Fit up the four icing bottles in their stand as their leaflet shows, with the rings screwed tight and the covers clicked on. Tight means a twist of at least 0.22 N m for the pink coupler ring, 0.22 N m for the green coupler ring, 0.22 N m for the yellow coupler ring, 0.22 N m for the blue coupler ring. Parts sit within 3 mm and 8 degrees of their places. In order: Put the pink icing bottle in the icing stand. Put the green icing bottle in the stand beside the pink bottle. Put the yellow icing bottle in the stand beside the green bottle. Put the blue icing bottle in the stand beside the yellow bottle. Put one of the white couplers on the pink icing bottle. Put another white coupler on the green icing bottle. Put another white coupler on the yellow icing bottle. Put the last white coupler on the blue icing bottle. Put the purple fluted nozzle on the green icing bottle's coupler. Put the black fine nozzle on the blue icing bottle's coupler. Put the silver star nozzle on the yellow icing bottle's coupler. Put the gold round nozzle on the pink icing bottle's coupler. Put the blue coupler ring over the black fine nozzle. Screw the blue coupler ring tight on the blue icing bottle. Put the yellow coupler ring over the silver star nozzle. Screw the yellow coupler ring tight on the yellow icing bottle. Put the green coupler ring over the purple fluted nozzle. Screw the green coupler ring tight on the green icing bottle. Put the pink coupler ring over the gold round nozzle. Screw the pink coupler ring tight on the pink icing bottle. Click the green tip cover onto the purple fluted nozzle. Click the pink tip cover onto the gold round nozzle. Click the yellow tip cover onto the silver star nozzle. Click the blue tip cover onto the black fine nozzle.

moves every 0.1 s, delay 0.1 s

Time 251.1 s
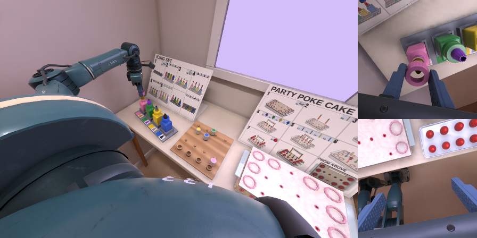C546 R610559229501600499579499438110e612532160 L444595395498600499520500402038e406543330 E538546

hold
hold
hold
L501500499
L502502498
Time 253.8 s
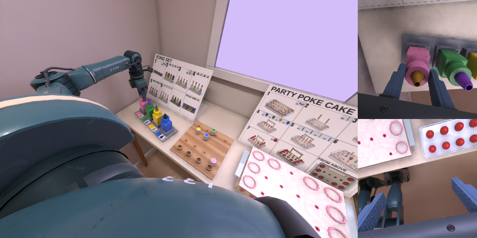C546 R610559229501600499579499438110e612532160 L445602394499600499558499419038e407545330 E538546

L500502500500537500500
L500503500500544500500
L500504500500545500500
L500504500500546500500
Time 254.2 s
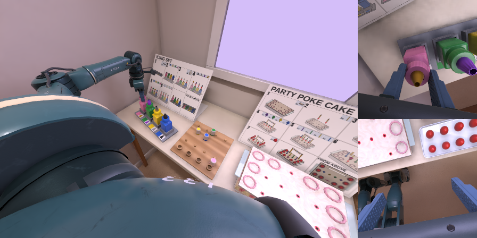C546 R610559229501600499579499438110e612532160 L445602395499600499508499400038e407545330 E538546

L500503501500546500500
L500503501500546500500
L500503501501545500500
L500503501501545500500
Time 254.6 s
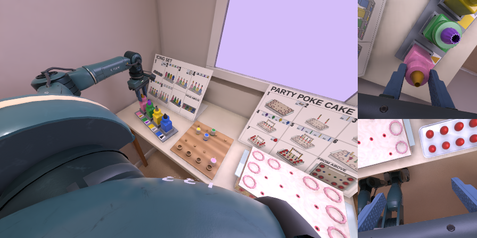C546 R610559229501600499579499438110e612532160 L445602394498600500442499418038e406545330 E538546

L501503501500546500500
L501502501500545499500
L501503501500546499500
L501503501501545499500
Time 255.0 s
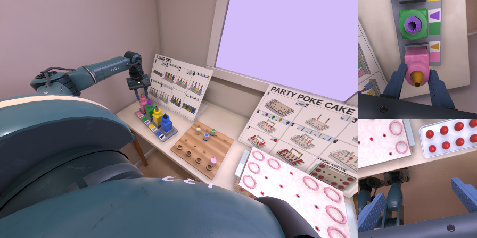C546 R610559229501600499579499438110e612532160 L445602394499600500403499474038e406545330 E538546

L501502501501545499500
L501502501500546499500
L501503501500545499500
L501503501500545499500
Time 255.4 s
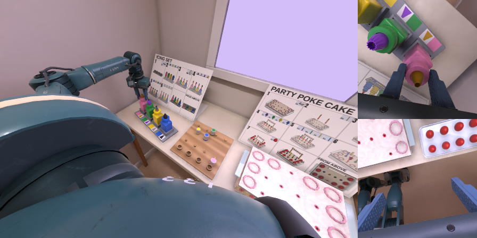C546 R610559229501600499579499438110e612532160 L444602394500600501409499542038e406544330 E538546

L501503501500545500500
L501502501500546500500
L501503501500546499500
L501503500500545499500
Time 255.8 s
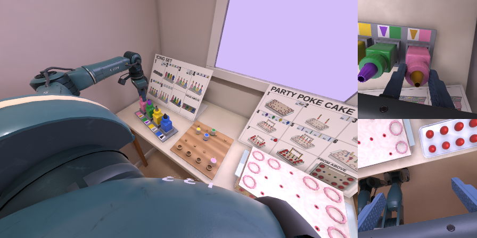C546 R610559229501600499579499438110e612532160 L444602394501600501457500590038e406545330 E538546

L501502500501546500500
L501502500501546500500
L501503501500546500500
L501503501500545500500
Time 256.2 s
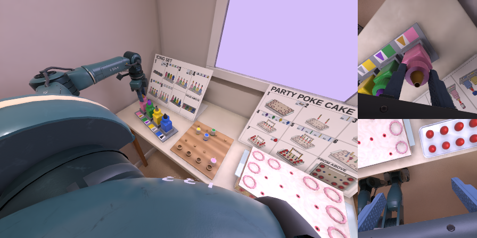C546 R610559229501600499579499438110e612532160 L444602394501600500526500597038e406545330 E538546

L501503501500545500500
L501503500500545499500
L501502500500545499500
L501502500501545500500
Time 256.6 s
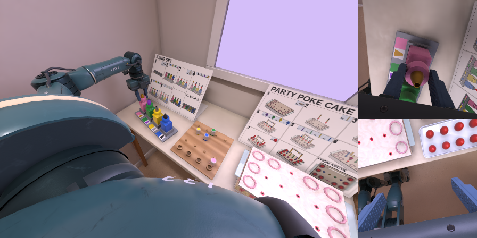C546 R610559229501600499579499438110e612532160 L444602395501600499581500558038e407545330 E538546

L501503500500546500500
L501503500500545500500
L501503500500544499500
L501503500500540499500
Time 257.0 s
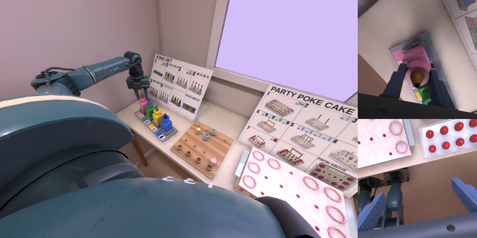C546 R610559229501600499579499438110e612532160 L445603395500600499600500493038e407545330 E538546

L501502500500524500500
L501502500500508500500
hold
hold
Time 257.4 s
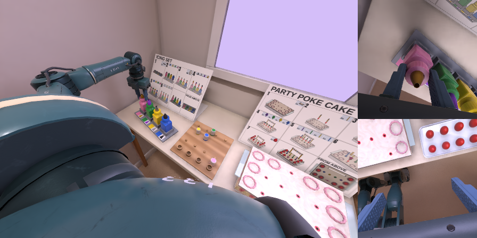C546 R610559229501600499579499438110e612532160 L445603395500600499593500464038e407545330 E538546

L501502500500500500514
L501502500500500500509
hold
hold
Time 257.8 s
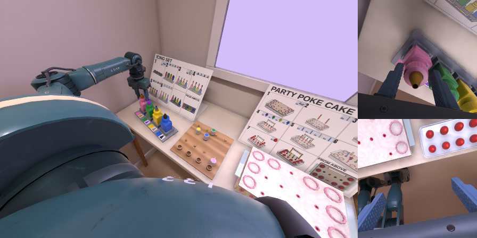C546 R610559229501600499579499438110e612532160 L445603395500600499593500463047e407545330 E538546

L500500500500496500500
L500500500500476500500
L500500500500454500500
L500500500500445500500
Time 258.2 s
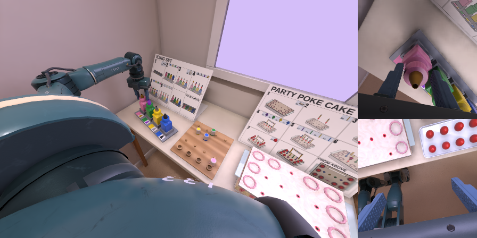C546 R610559229501600499579499438110e612532160 L445603395500600499600500499047e407545330 E538546

L500500500500442500500
L500500500500442500500
L500500500500442500500
L500500500500441500500
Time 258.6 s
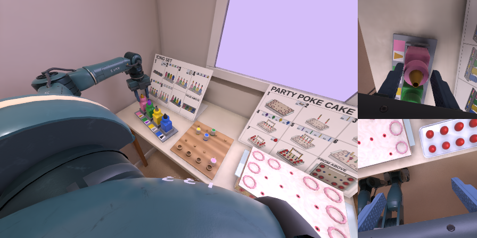C546 R610559229501600499579499438110e612532160 L445603394501600499564500577047e407545330 E538546

L500501500500441500500
L500501500501442500500
L500500500501442500500
L499499500500441500500
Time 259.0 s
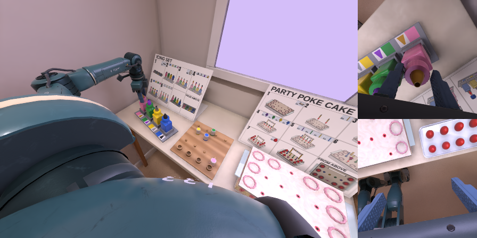C546 R610559229501600499579499438110e612532160 L445603394501600501480499598047e406545330 E538546

L499500500500441500500
L500501500500441500500
L500500500500442500500
L500500500500442500500
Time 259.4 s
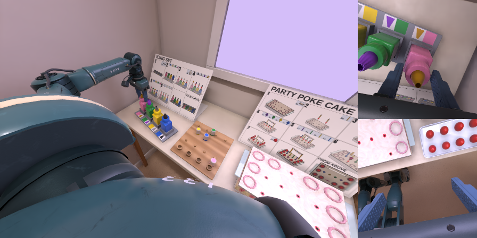C546 R610559229501600499579499438110e612532160 L445603394500600501411499545047e406546330 E538546

L501500500500442500500
L501500500500442500500
L500500500500442500500
L500500500500441500500
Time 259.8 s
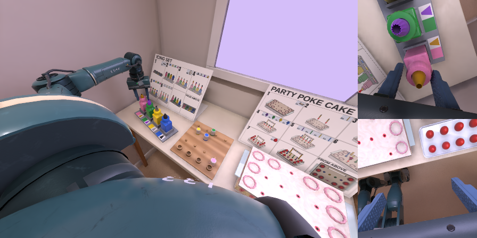C546 R610559229501600499579499438110e612532160 L445603394499600501409499459047e407546330 E538546

L500500499500441500500
L500500500500444500500
L500500500500450500486
L500500500500470500500
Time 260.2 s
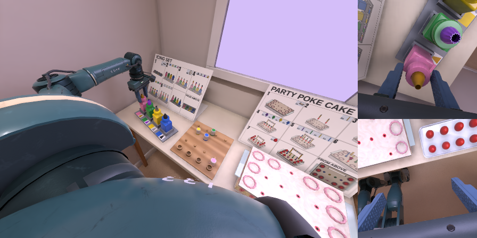C546 R610559229501600499579499438110e612532160 L445603394499600500469500405043e407547330 E538546

L500500500500490500500
hold
L500500500500504500500
L501500500500524500500
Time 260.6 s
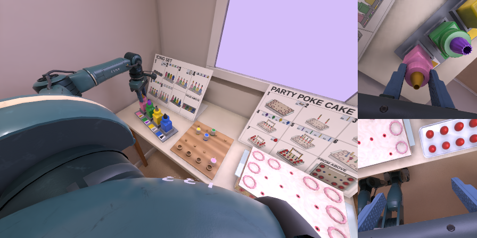C546 R610559229501600499579499438110e612532160 L445603394499600500476500403037e407547330 E538546

L501500500500545500500
L500500500500555500500
L500500501500557500500
L500500501500559500500
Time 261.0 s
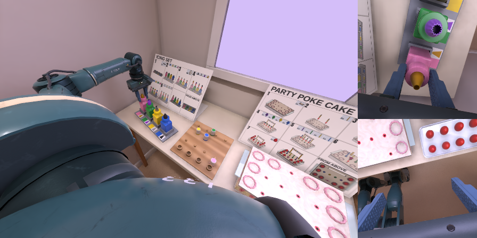C546 R610559229501600499579499438110e612532160 L445603394499600500415499447037e407547330 E538546

L500500501501559499500
L500500501501559499500
L500500500500559500500
L500500500500559500500
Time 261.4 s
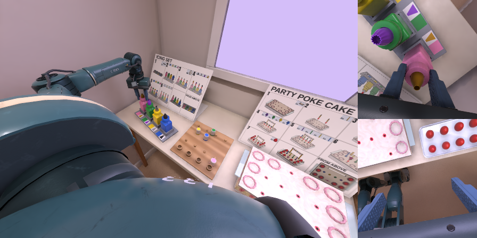C546 R610559229501600499579499438110e612532160 L445603394500600501406499533037e407546330 E538546

L500500501500559500500e499494500
L501500501500558499500
L501500501501559499500
L500501500501559500500
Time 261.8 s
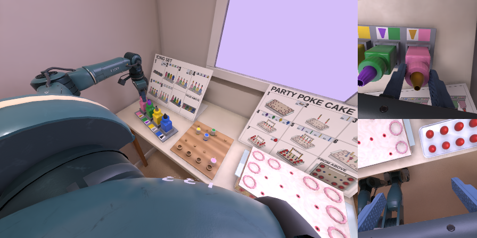C546 R610559229501600499579499438110e612532160 L445603394501600500468500595037e406545330 E538546

L500501500501558500500
L500500501500559500500
L500500501500559500500
L500500501501558500500
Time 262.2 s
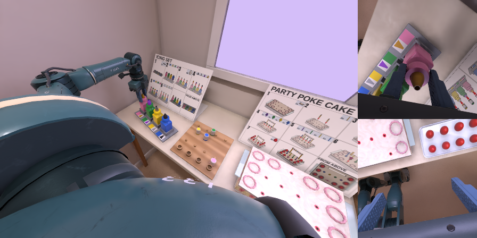C546 R610559229501600499579499438110e612532160 L445603394501600499554500584037e407545330 E538546

L500500501501559499500
L500500501501559499500
L501500501501558500500
L501500500500556500500
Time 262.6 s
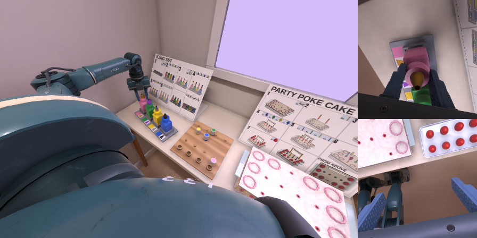C546 R610559229501600499579499438110e612532160 L445604395500600499599500511037e407545330 E538546

L501500500500550500500
L500500500500530499500
L500500500
L500500500500501500500
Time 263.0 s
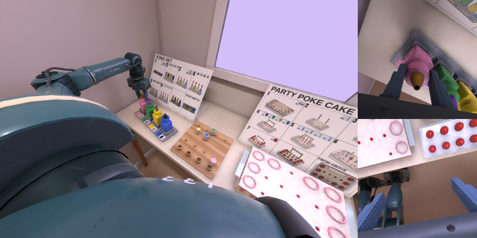C546 R610559229501600499579499438110e612532160 L445604395500600498593499464037e407545330 E538546

hold
L500500500500500500514
L500500500500500500509
hold
hold
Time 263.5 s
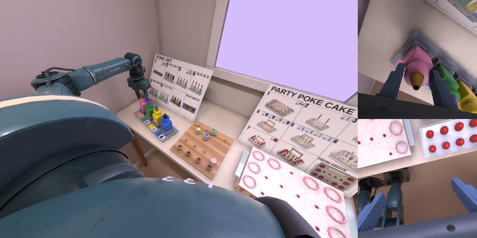C546 R610559229501600499579499438110e612532160 L445604395500600498593499464046e407545330 E538546

L500500500500496500500
L500500500500477500500
L500500500500455500500
L500500500500445500500
